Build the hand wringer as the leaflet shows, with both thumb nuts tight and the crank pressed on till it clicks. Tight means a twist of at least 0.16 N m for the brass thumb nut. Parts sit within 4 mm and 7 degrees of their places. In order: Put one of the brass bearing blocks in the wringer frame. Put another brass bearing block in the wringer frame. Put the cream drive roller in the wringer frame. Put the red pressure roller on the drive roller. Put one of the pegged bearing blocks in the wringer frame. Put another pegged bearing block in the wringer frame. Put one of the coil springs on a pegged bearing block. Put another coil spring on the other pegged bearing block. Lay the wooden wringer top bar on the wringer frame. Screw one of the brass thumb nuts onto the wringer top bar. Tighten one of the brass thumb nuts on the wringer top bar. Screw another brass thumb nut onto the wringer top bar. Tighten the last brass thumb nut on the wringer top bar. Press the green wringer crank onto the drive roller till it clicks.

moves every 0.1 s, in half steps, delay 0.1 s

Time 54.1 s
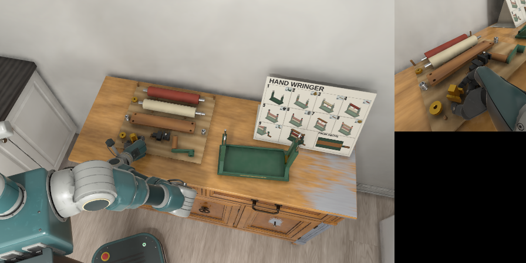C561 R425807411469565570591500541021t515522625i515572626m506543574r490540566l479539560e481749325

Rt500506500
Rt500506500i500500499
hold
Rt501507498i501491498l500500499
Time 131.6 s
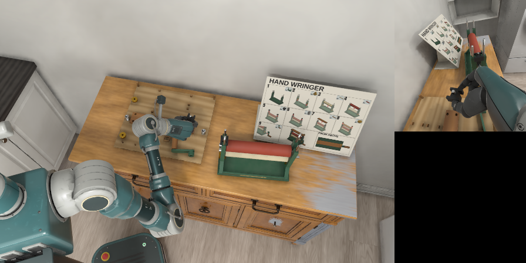C561 R492759409522570568591510461013t515527624i515565625m506545563r490542556l478542551e472755310

R588428479499504502500e545478503
R591432478500504500500e544476499
R593436476e542474494
R594440473500500500500e539472489
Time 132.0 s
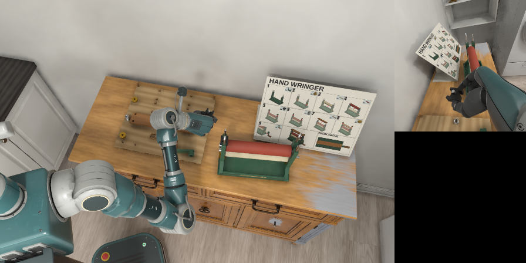C561 R511746405522570568590511459013t515527624i515565625m506545563r490542556l478542551e481750310

R597444469e536474484
R600448468501498498500e533474481
R600454466501496498500e530476478
R601460464501492496500e527476475
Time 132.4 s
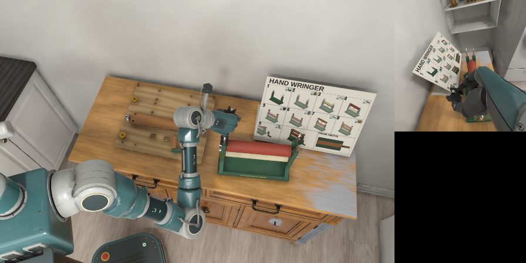C561 R531735399521570568591511460013t515527624i515565625m506545563r490542556l478542551e488745307

R604466463501492496500e523478472
R604472461504490495500e520478470
R605478459504490495500e517478472
R605486457502488492500e517480472
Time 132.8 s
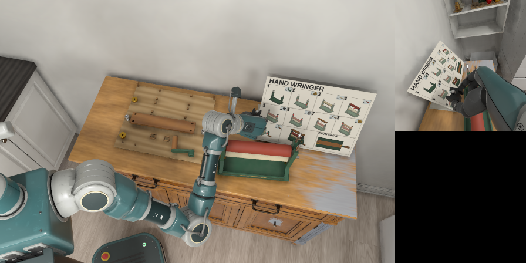C561 R552730391518569571594510467013t515527624i515565625m506545563r490542556l478542551e492740301

R607492458502486492500e516478476
R607502458503484490500e516478476
R607510460505482491500e517476478
R604526461504480489500t501521493r500501500
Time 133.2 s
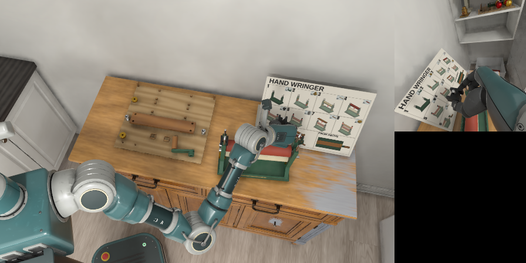C561 R574730383513566574597505478013t515527624i515565625m506545563r490542556l478542551e495736296

R599542466504480489500
R573564474503484490500
R536586486
R506594495
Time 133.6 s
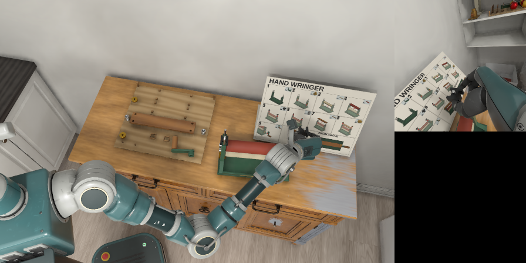C561 R590741378508564576599500489013t515527624i515565625m506545563r490543556l478542551e497734294

R493584502
R493556502
R496528501
hold
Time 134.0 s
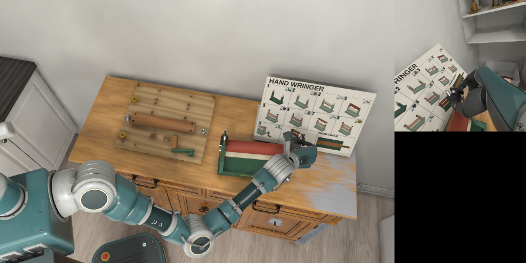C561 R589753378509564576599500489013t515527624i515565625m506545563r490543556l478542551e493738295

hold
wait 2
R495498503
R494496505
hold
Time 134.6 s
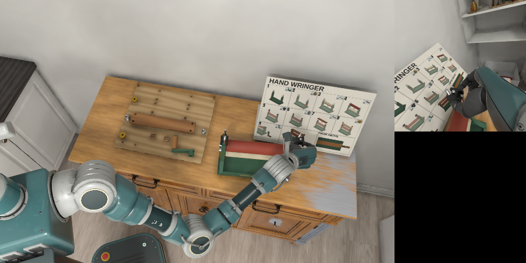C561 R589753378509564576599500489013t515527624i515565625m506545563r490543556l478542551e493738295

hold
hold
R498506499502500501500
R498512499504500501500
R496516499
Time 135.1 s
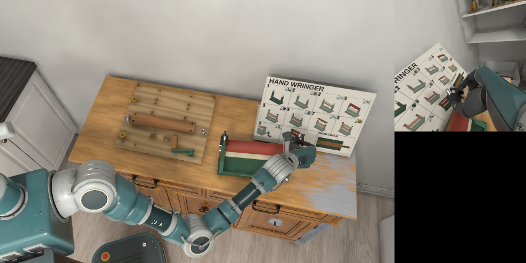C561 R589754378509563577599500489013t515527624i515565625m506545563r490543556l478542551e493738295

R496512499
R496514499
R497516501
R497520501
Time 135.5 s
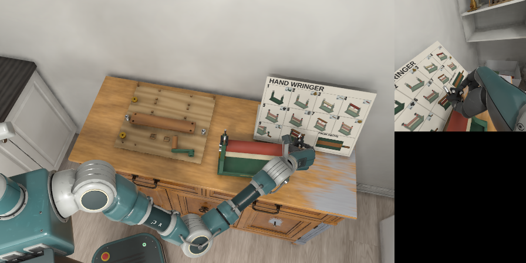C561 R589757378509563577599500489013t515527624i515565625m506545563r490543556l478542551e492739295

R497520501e503498503
R496518499
R496514499
R496514501
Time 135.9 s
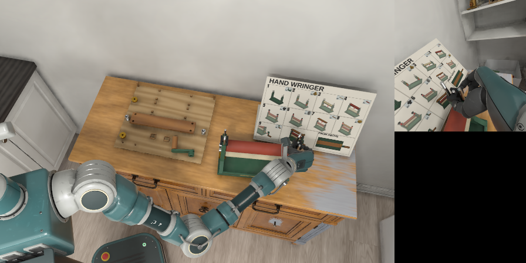C561 R589761378509563577599500489013t515527624i515565625m506545563r490543556l478542551e491739295

R497516501
R497516501
R497514501
R496508501
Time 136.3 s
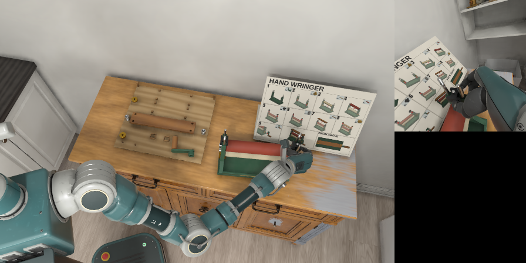C561 R589765378509563577599500489013t515527624i515565625m506545563r490543556l478542551e491740296

hold
hold
hold
Rt501511498i502490498
R497498501499502502500t499500500i500499500
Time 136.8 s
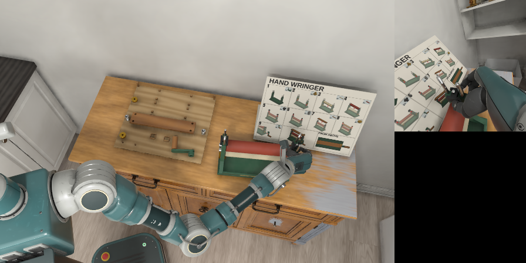C561 R589765378509563577599500489013t515527624i515566625m506545563r490543556l478542551e491740296

Rt500499500i500501500
R497500501500500500500t500499500i500501500
Rt500498500i500502500
Rt500498500i500502500
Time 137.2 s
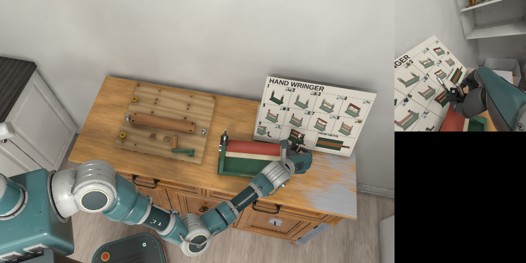C561 R589765378509563577599501488017t515525624i515568625m506545563r490543556l478542551e491740296

Rt500495500i500505500m500499504r500499504l500499503
Rt501496500m500498507
Rm500498507r500498507l501498506
R495486488t500503500i500497500m500500507r500498507l501498507
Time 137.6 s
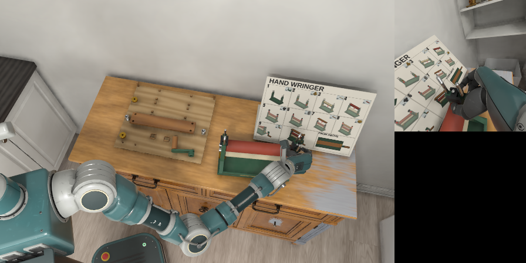C561 R589765378509563577599501488022t515520624i515573625m506543569r490541561l478540554e491740296

R494468467t501511498i501490498m500501503r500499504l501499504
R484454443t500504500i500497500m500501503r500500503l500500502
R470446426t500506499i500494499m500500501r500501500
R442466436498502499500t499498501i499502501m500500502r500500501l500500501
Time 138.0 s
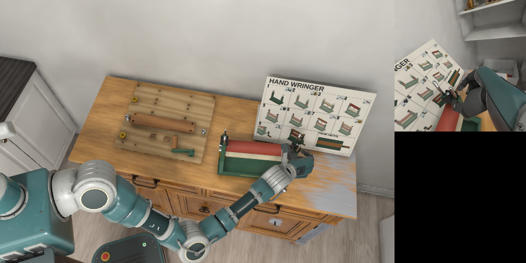C561 R586758368509563577599501488013t515527624i515567625m506543573r490540566l478539559e488739287

R413498465496504499500t500504499i500496499m499500500r500500499l501500500
R390530496494506500500t500497501i500503501m500500501r500500501l501500500
R381540512492506500500
R381542518490508499500r500500501
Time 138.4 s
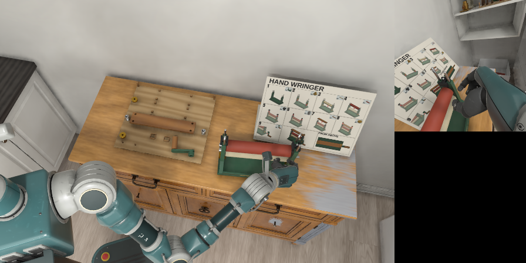C561 R567760364512566574599500484014t515526624i515568625m506543574r490541566l479539559e472748281

R381542518490510499500
R381540520488510498500e399544521
R381538520488510498500e396536524
R380536522486510498500e405524515
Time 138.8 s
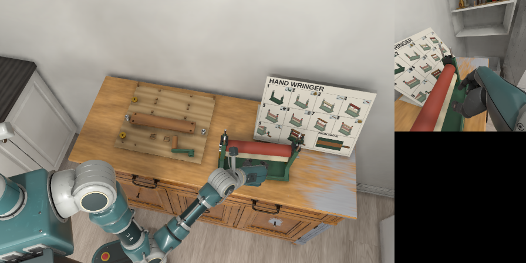C561 R544768367518572567597497477016t515525624i515569626m507543574r490540566l479539559e451757285

R382538524486510498500e425512498
R383536527488508498500e449500482
R387536528490506499500e465494477
R389536535492504500500e481494481
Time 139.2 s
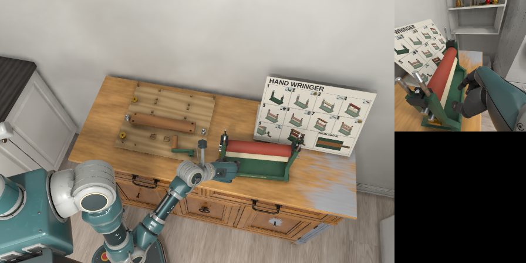C561 R521776372523577560596493471016t515525624i515569626m507543574r490540566l479539559e438758283

R394540545494502500500e499496489
R405542558496498501500e523498501
R419546571499494502500e548500513
R442550585505486504500e576500524
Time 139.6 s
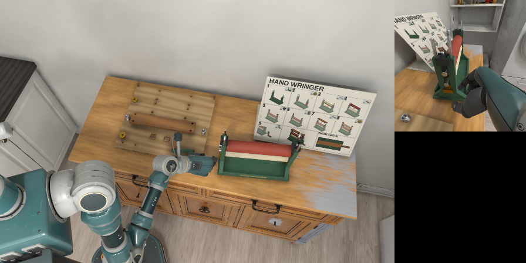C561 R502784383523578558596493472016t515525624i515569626m507543574r490540566l479539559e441758283

R468552597511480504500e601496531
R493550598517474505500e617486534
R512546590522470505500e599482533
R521540575524470505500e567486527
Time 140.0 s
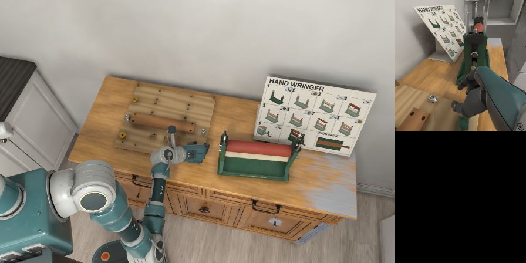C561 R499794402511572568599497487016t515525624i515569626m507543575r490540566l479539559e460756289

R519534560522472505500
R512524541515478505500
R507510519
R503500505504496501500
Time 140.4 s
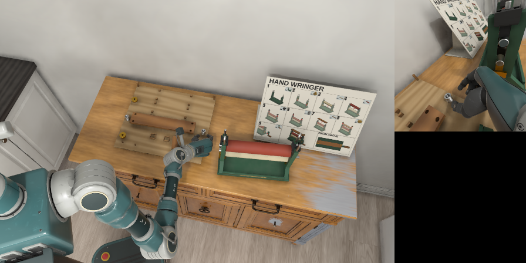C561 R501799411499565576600500501016t515525624i515569626m507543575r490540566l479539559e466755293

hold
hold
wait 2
R501498498
R501498496
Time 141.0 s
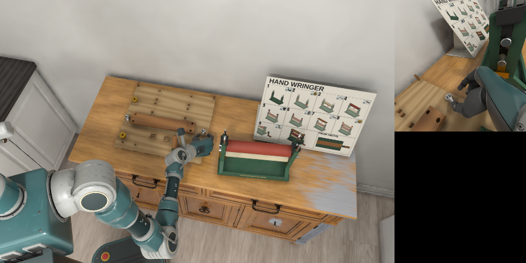C561 R502799411499564577600500501016t515525624i515569626m507543575r490540566l479539559e466755293

hold
R499500497
hold
hold
R498508512
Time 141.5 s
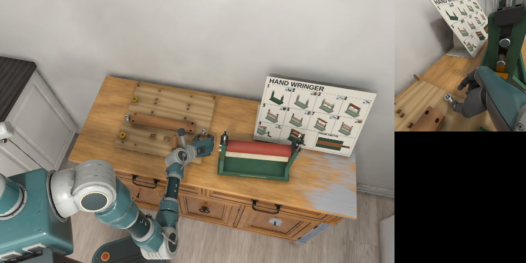C561 R502799411499564577600500501016t515525624i515569626m507543575r490540566l479539559e466755292

R497518522
R496526532
R498528535500502500500
R497526530
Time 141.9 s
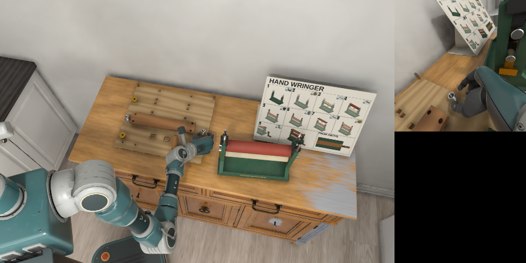C561 R502804417499564577600500501016t515525624i515569626m507543575r490540566l479539559e464757299

R497518522
R497508510
hold
R499500497
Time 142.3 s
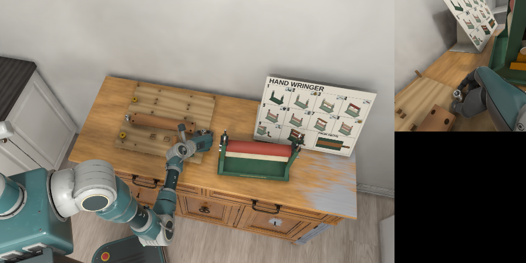C561 R502807420499564577600500501016t515525624i515569626m507543575r490540566l479539559e462758303

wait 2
Rt500506500i500494500
hold
Ri500493500
Rt500504500i501493500
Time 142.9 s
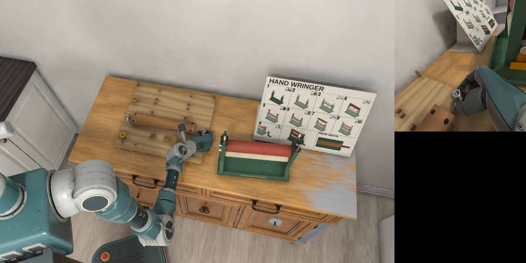C561 R502807420499564577600500501008t515530625i515563626m507543575r490540566l479539559e462758303

Rt500500499i500497499
Rt500506498i501493497m500500499r500500499
Rt501512496i502489496m500500497r500500497l500500497
Rt501516496i502487496
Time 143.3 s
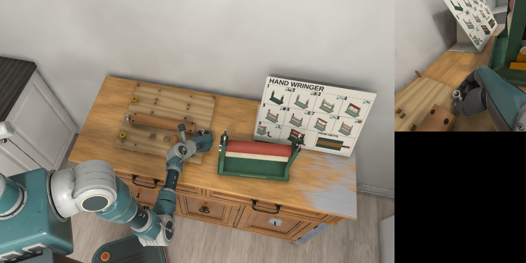C561 R502807420499564577600500501007t515530624i516560625m507543573r490540565l479539559e462758303

Rm500500497r500500497
R499496497t502514496m500500497r500500497l501501498
R498492499i502486495m500500497l501501498
R498484499m500500497r500500497l500501498e515494498
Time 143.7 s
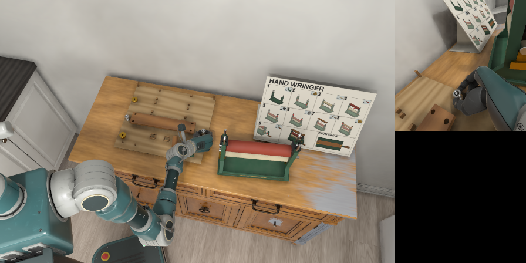C561 R502806420499564576600500501005t515532624i515561626m507543570r490540561l479540555e462758303

R498470499498502499500
R498450499490506497500m500500497r500501497l500500498
R497430503478512495500
R494412505468516494500m500500497r500501498l500501498e525494541
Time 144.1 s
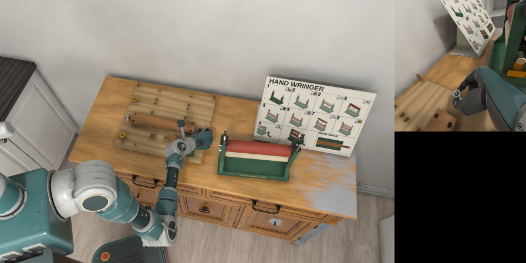C561 R502798420503569572600499496006t515532624i515561625m507544566r490541558l479540553e465757303

R492396506466516496500e527494554
R493386502468514496500m500501498r500501498e528492559
R497382497473510498500e528488559
R508382488479504500500e534482546
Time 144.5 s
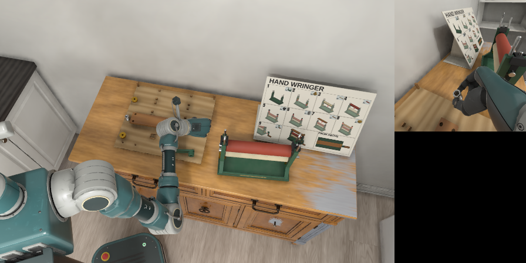C561 R501777420511583555599494488006t515532624i515561625m507544564r490542556l478542552e471756314

R521384479485500502500e541478531
R539392468491496501500e545474510
R557406457497492503500e546474485
R573426445501490503500e543474461
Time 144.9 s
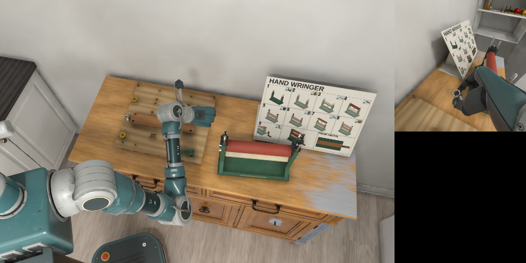C561 R508756414509587549599495490006t515532624i515561625m507545564r490542556l478542552e479751316

R585446441505488504500e537478442
R594462439509486505500e527478433
R598474440511484504500
R602482439513482504500
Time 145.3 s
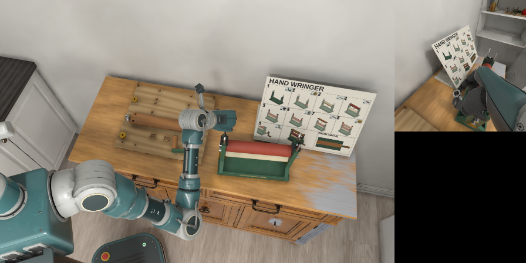C561 R527748403501584554600499500006t515532624i515561625m507545564r490542556l478542552e484747304

R604490442516482503500
R606494443518482503500
R604496446518482503500
R608494449518482503500
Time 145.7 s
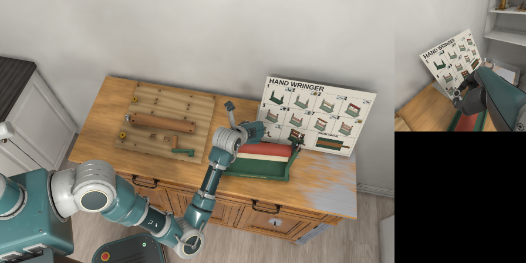C561 R548746392491577563599501513006t515532624i515561625m507545564r490542556l478542552e486743293

R609494452516482503500
R610492456516484503500
R609490460516484503500
R609484467516486503500
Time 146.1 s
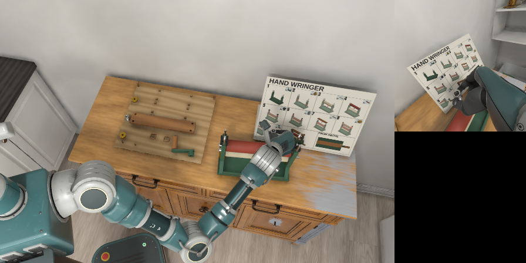C561 R570744383482570569597501525006t515532624i515561625m507545564r490542556l478542552e494735291

R608478475514488502500
R590492486510490501500
R557530497
R525560501503498499500
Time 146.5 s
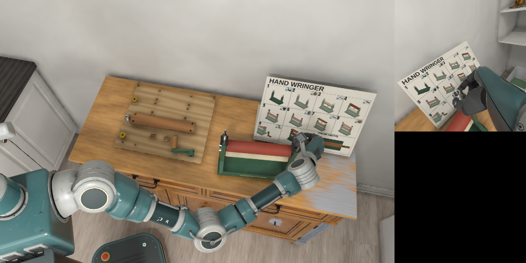C561 R589744379475564573595500532006t515532624i515561625m507545564r490542556l478542552e503727299

R503568503
R496550501
R496526501
hold
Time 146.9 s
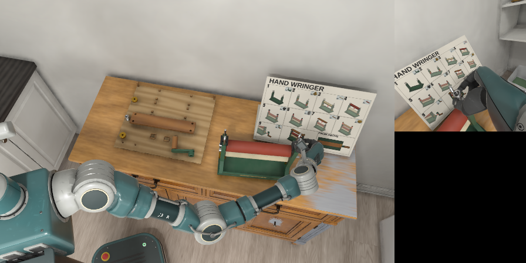C561 R590755379476563573595500532006t515532624i515561625m507545564r490542556l478542552e502730303

hold
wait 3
R494496500
R493496502
hold
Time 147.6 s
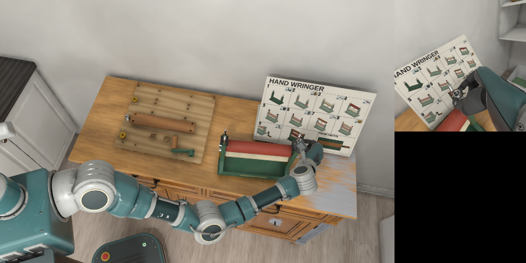C561 R589755379476564573595499532006t515532624i515561625m507545564r490542556l478542552e502730303

hold
hold
R498504499498500506500
R498508499495500511500
R497508501495500509500
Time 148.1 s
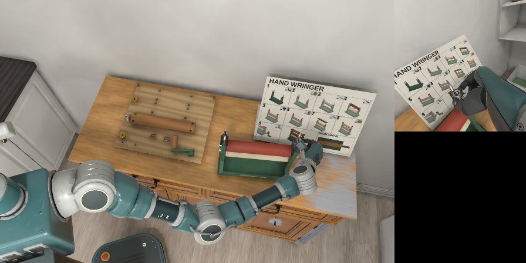C561 R589755379474563573595502532006t515532624i515561625m507545564r490542556l478542552e503729303

R497506501
R496506501
R496508501
R496512499
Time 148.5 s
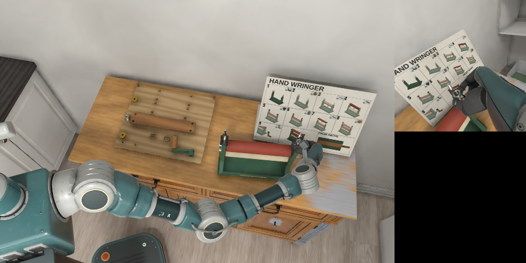C561 R589757380472564572595505532006t515532624i515561625m507545564r490542556l478542552e503728304

R496512499
hold
hold
hold
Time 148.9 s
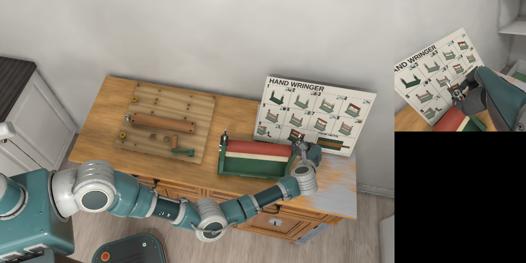C561 R589759379473564572595505532006t515532624i515561625m507545564r490542556l478542552e503729304

Rt500507498i501493498
Rt501500500i500499500
Rt500499500i500501500
Rt500499500i500502500
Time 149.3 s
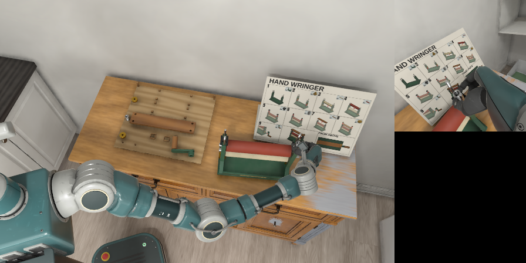C561 R589759379473564572595505532008t515530624i515562626m507545564r490542556l478542552e503729304

Rt500498500i500502500
Rt500498500i500502500
Rt500496500i500505500m500500502r500500503l500499502
Rt500497500m500497504r500499504l500500503
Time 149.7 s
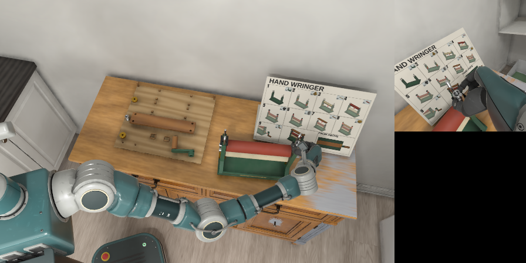C561 R589759379473564572595505532011t515528624i515564626m507545564r490542556l478542552e503729304

Rm500499507r500497505l500499504
R501488490m499500506r500499505l500500503
R511472472m499500503r500500504
R514450454m500500502r500501503l501498503
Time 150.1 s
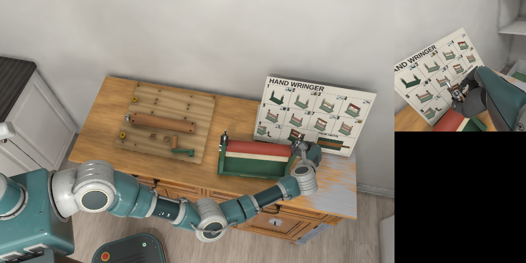C561 R590758378473564572595505532015t515526624i515569626m506543571r490540563l478541556e503728303

R509434442501496498500m500500502r500500502l501498503
R481434459502494494500m500500502r500500502
R439446494502490492500m500501502e481514454
R405462529501488490500l500500501
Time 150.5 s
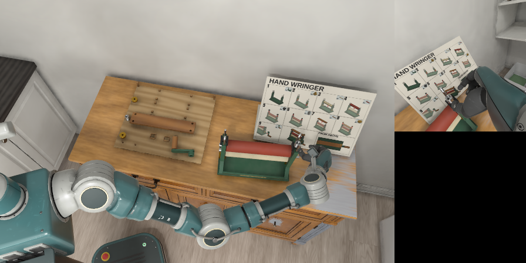C561 R590746369472564572594503534015t515525624i515569626m506543573r490540566l479539559e502727295

R392472544501486490500
R391482548501486490500
R390490550501484490500
R390494550500484492500
